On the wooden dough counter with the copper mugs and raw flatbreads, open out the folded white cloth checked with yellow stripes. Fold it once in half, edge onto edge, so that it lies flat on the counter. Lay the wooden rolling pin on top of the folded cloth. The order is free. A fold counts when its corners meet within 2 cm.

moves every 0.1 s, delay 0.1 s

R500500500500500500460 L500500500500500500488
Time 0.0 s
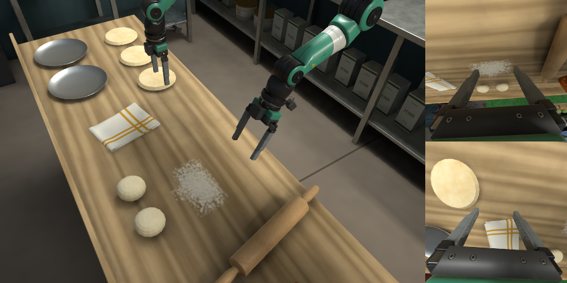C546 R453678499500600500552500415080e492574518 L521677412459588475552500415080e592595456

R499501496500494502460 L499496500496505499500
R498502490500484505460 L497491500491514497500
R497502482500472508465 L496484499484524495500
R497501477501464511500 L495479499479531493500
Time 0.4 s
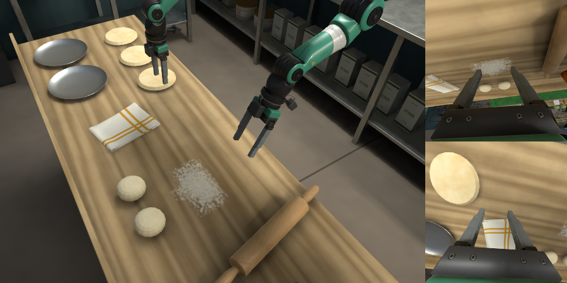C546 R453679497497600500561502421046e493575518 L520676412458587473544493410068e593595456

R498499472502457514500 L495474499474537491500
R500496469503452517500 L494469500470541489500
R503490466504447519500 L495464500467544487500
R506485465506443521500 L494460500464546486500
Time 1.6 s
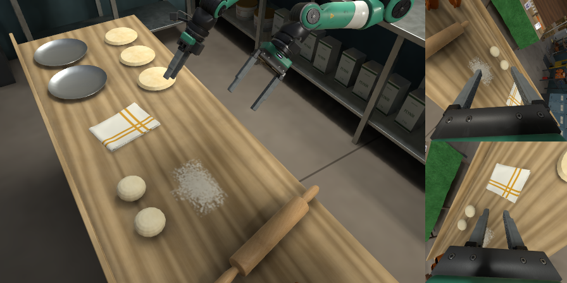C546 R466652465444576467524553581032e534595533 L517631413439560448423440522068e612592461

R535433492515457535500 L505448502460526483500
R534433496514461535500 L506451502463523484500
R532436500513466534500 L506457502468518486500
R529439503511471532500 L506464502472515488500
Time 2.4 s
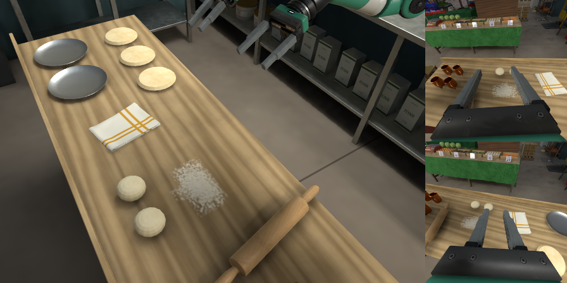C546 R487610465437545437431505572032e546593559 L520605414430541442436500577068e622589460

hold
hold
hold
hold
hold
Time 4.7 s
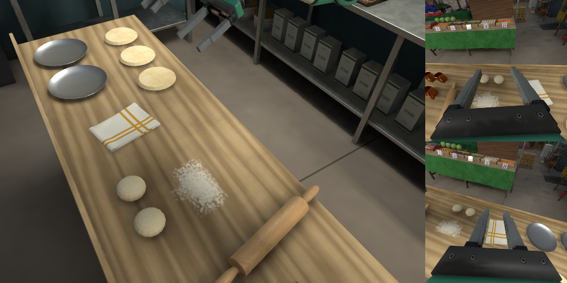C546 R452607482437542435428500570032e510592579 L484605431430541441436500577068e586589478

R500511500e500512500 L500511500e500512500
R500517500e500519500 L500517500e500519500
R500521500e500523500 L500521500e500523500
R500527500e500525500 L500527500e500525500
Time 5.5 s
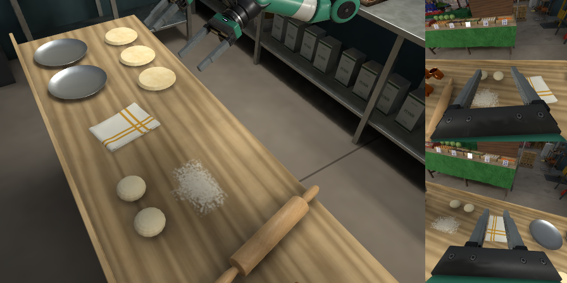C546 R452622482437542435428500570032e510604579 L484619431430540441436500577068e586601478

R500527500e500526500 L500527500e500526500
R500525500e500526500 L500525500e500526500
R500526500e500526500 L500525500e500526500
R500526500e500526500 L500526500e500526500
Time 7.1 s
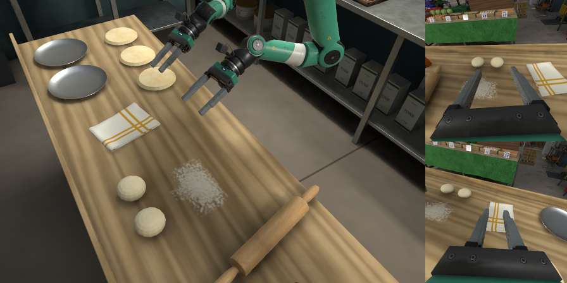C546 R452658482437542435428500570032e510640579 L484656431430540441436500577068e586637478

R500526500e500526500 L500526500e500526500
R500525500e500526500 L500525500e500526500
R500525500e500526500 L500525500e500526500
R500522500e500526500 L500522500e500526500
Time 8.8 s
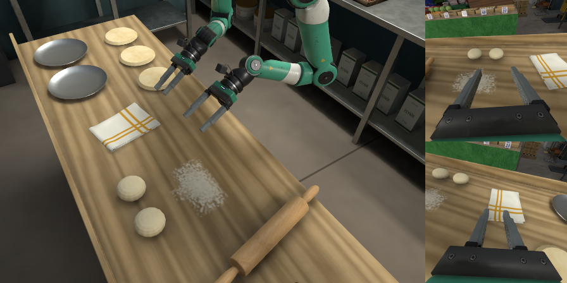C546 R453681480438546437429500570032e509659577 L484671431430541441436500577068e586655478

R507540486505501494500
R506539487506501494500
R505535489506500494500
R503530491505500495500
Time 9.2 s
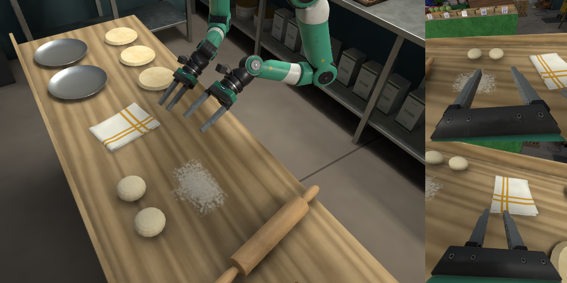C546 R455694475440554441430500571032e506661571 L484671431430541441436500577068e586655478

R501524493504500495500
R498519495504500496500
R497514495504500496500
R496512496504500497500
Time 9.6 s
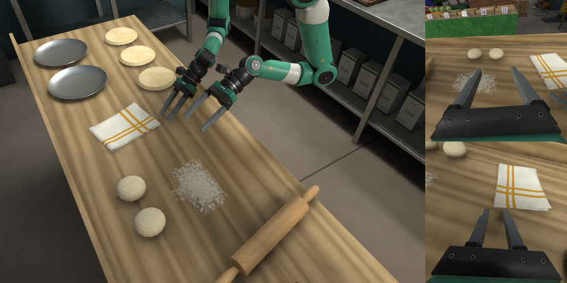C546 R456703472443560444430500571032e505661566 L484671431430540441436500577068e586655478

R496510497
R497508497502501498500
hold
hold
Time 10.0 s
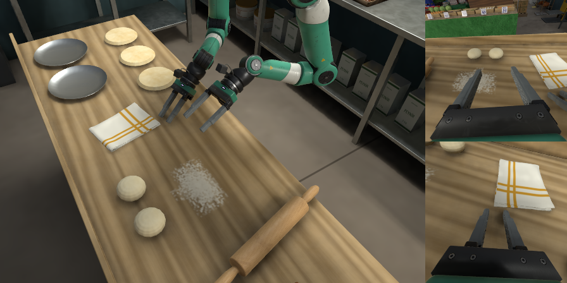C546 R455704472444563446430500572032e505662564 L484671432430541441436500577068e586655478

R497508498
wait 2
R496503497500500500500
R495497496499500501500
R494492495498499502500
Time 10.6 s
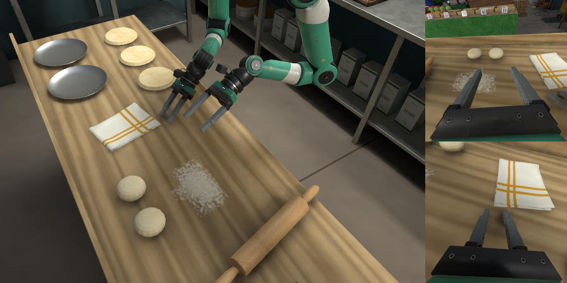C546 R455704472444563446430500572032e505662564 L484672432430541441436500577068e586655478

R493488493497499503500
R490489491498500502500
R486494487499502501500
R481498482500502500500
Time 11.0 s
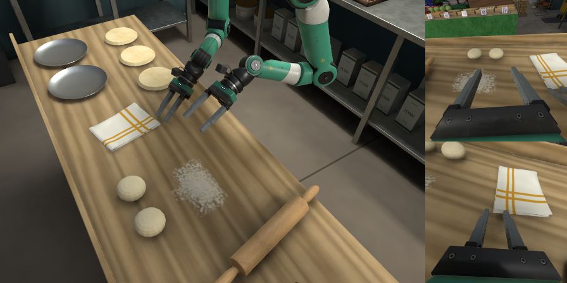C546 R452701469443560444430500571032e505662563 L484671432430541441436500577068e586656478

R482500483501502499500
R487501488
R493502494
R497503497501501499500
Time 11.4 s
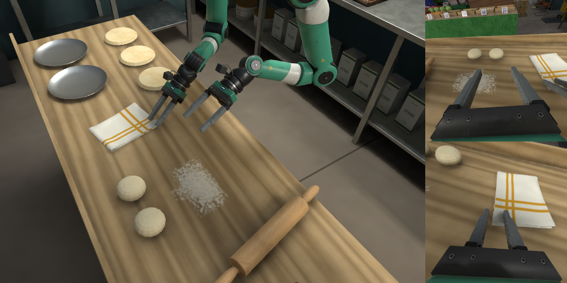C546 R446701464442561446432500573032e502662555 L484671431430540441436500577068e586655478

R498504499
R499504498
R499504499501500499500
hold
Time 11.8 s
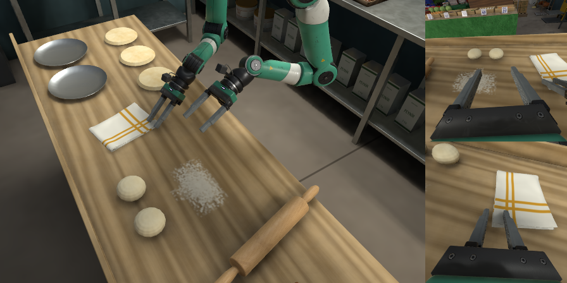C546 R446702463442562447432500573032e502662553 L484671431430540441436500577068e586655478

hold
R500500501500500500500
R499500502500500500494
R498500502500501500500
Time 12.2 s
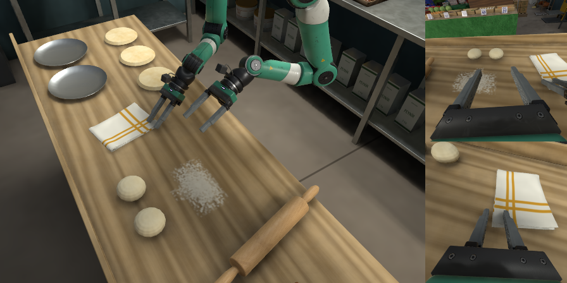C546 R446703463443563447432500573032e502662553 L484671431430541441436500577068e586655478

R497500503500501500483
R496500503
R496500504500501500492
R496500504500502500500
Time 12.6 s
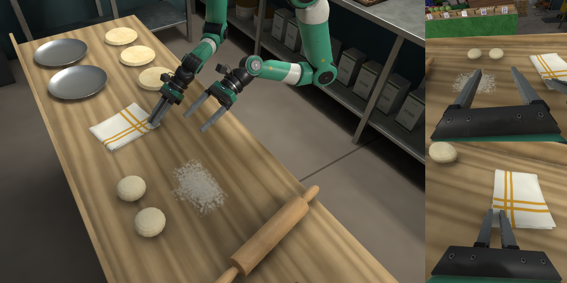C546 R444703464443563448433500574008e502662553 L484671431430541441436500577068e586655478

R496500504500502501495
R497500504
R498500503
hold
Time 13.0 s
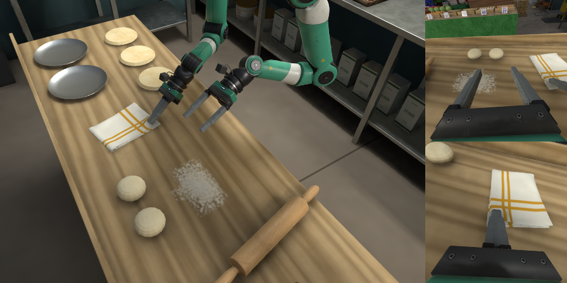C546 R443703466441562449434500575000e502662554 L484671431430541441436500577068e586655478

R499500500
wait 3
R501500499499500500510
R502500498499500500516
R503500497500499500500
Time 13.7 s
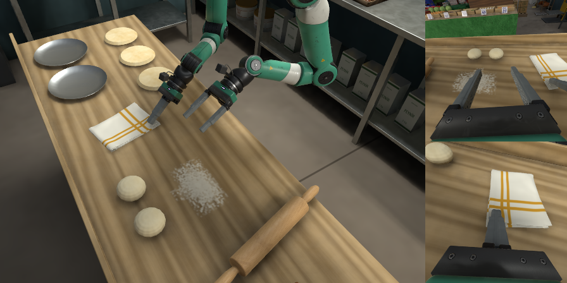C546 R443702466441562448434500575000e502662554 L484671431430541441436500577068e586655478

R504500496500499500524
R504500495500498500500
R505500495500498500505
R504500495
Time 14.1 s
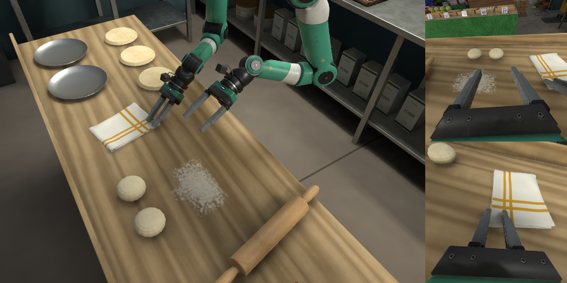C546 R444703464442562447433500574031e502662554 L484671431430541441436500577068e586655478

R503500496
hold
hold
R500501500
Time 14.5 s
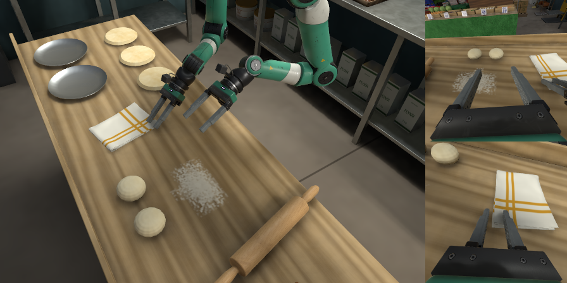C546 R445703463442562447432500574031e502662553 L484671431430541441436500577068e586655478

hold
R500501500
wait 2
R500500501
R499500502500500500495
R498500502
R497500503500501500486
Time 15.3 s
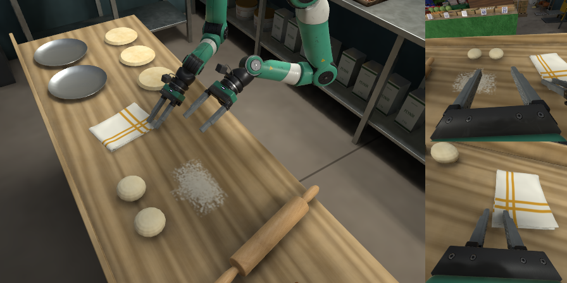C546 R445703463442562447432500574030e502662553 L484671431430541441436500577068e586655478

R497500503
R496500504500502500492
R496500505
R496500505500502500495
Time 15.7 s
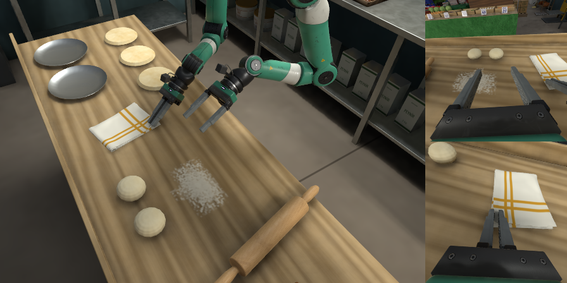C546 R444703464442562448433500574006e502662553 L484671431430541441436500577068e586655478

R497500504
R498501503
hold
hold
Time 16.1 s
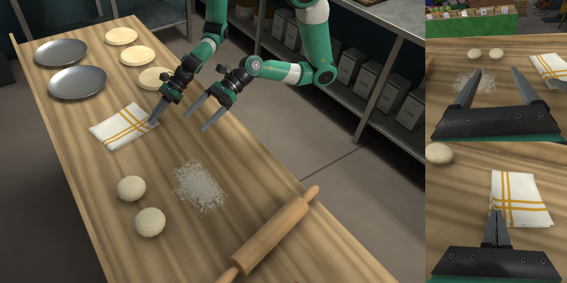C546 R443703466441562448434500575002e502662554 L484671431430541441436500577068e586655478

hold
R499497502500501500500 L499500500
R497491504499501502500 L498501500500501500500
R495483506497502504500 L496501500
R493477508495503505500 L495502500
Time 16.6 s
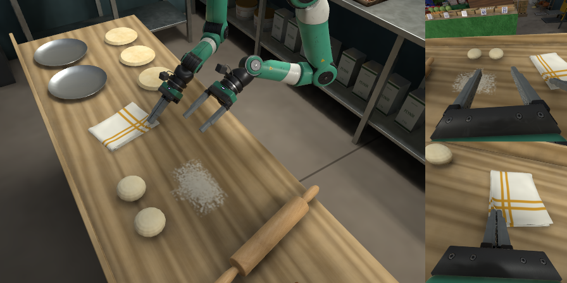C546 R443702466440562449435500576002e502662555 L483671431430541441436500577068e586656478

R491473510494504506500 L494502500
R490470511494504507500 L493503500500501500500
R489469512495504507500 L493504501
R489467513495504507500 L493504502500502500500
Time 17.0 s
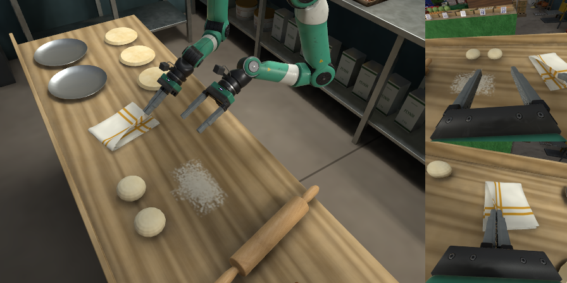C546 R440693470434554447438500578002e504662558 L481672431429540442437500577068e584656478

R487464515495503508500 L493504503500502500500
R485461517494503508500 L493505505500503500500
R484458519494503508500 L493507511501504499500
R483456520494503508500 L492509518502507497500
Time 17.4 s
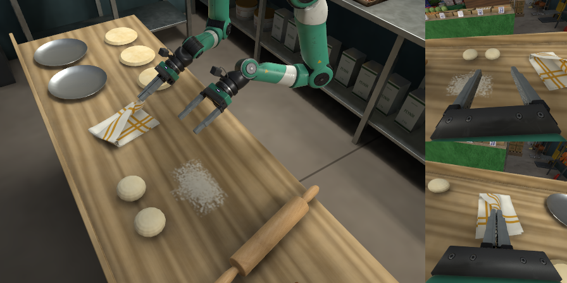C546 R436681475428545447441500580002e505662562 L479674432428541444439500579068e583657478

R483455520495503508500 L490512529504511495500
R483456520495503508500 L487516538505514493503
R484458519495503507500 L485519547505517492500
R485461517495502507500 L483521552504520492500
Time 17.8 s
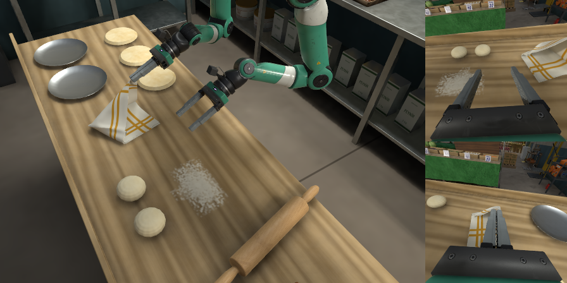C546 R430665482423535447443500582002e507662565 L476678441424546454448500585068e582657475

R486466515496502506500 L483522556503521493500
R488471513497502505500 L483522556502521494500
R491478510498501504500 L485520552502519495500
R494485507498501503500 L487517546502517496500
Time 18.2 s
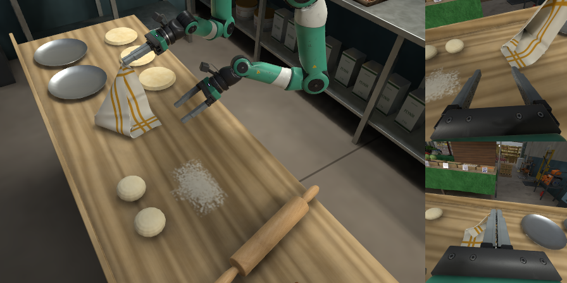C546 R425653487420527447445500583002e508662564 L470685459420554473469501595071e579658471

R497492504 L490513536501514497500
L494509526501510497500
L496505514
hold
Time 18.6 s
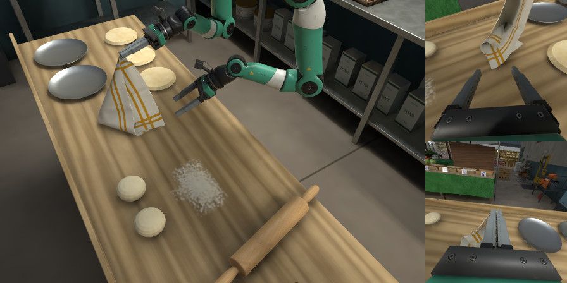C546 R424649489418524447446500584002e508662564 L466690473419558488486501599071e576659469

L500501502
hold
hold
hold
R500499500 L497503499500496502500
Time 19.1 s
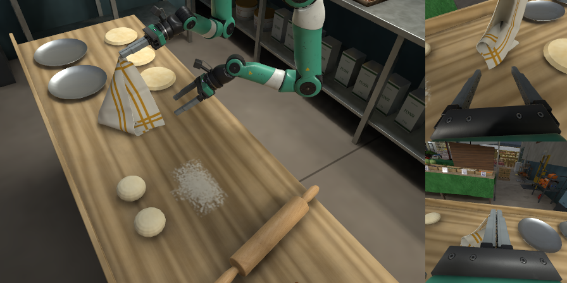C546 R424649489418523447446500584002e508662564 L466691475420559490487500599071e575659469

R500498500 L494507499499492503500
R500497500500500501500 L489511500499488506500
R499496500499500501500 L485514500498486508500
R500495500 L482516500499488506500
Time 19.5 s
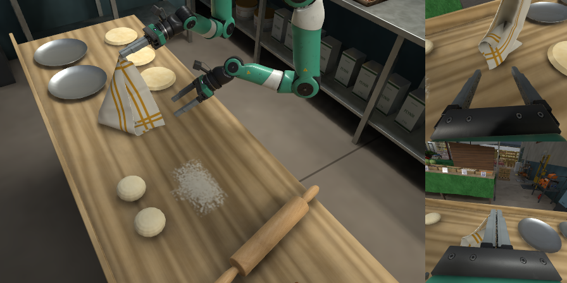C546 R424648489418523447446500584002e508662564 L464693474419556483480500598071e573660468

R500494501499500501500 L480517500499490503500
R500494500 L480516498500493501500
R500495500499500502500 L482514496500494500500
R500496500 L484510493500494500500
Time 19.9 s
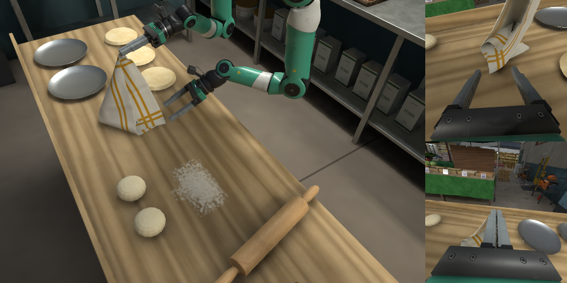C546 R424647489418522447446500584002e508662564 L457698474419551472467500594071e564661470

R500497500 L486507492500494501500
L486505491499494501500
L486504491499494501500
L488502492499495501500
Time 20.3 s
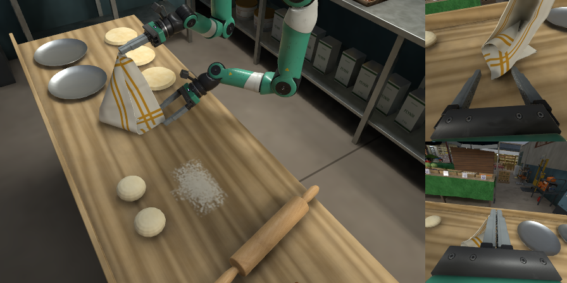C546 R424645489418520447446500584002e508662564 L452702472421550466461500592071e558662472

L491502494500496501500
hold
hold
hold
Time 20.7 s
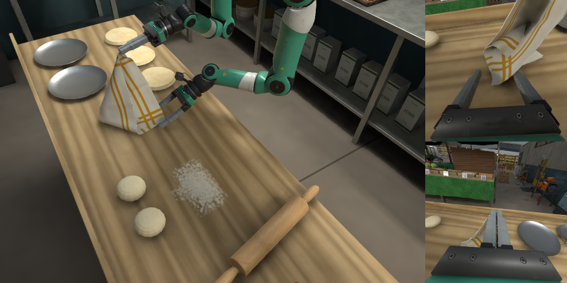C546 R424645489418520447446500584002e508662564 L449702469422549461456500590071e553662474

L500500500500500500490
hold
hold
hold
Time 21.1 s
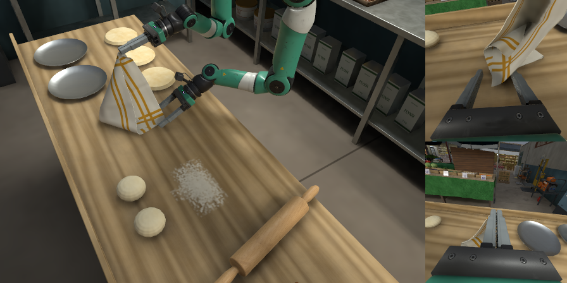C546 R424645489418520447446500584002e508662564 L448702469422549461456500590061e553662474

L500500500500500500475
hold
hold
hold
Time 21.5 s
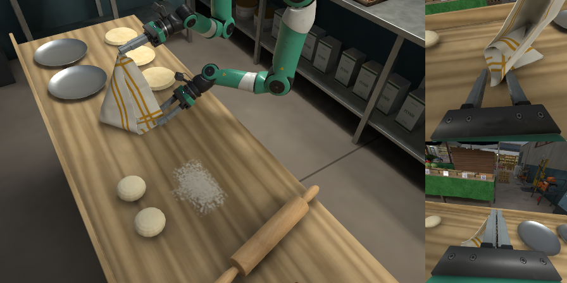C546 R424645489418520447446500584002e508662564 L448702469422549461456500590036e553662474

L500500500500500500475
hold
hold
hold
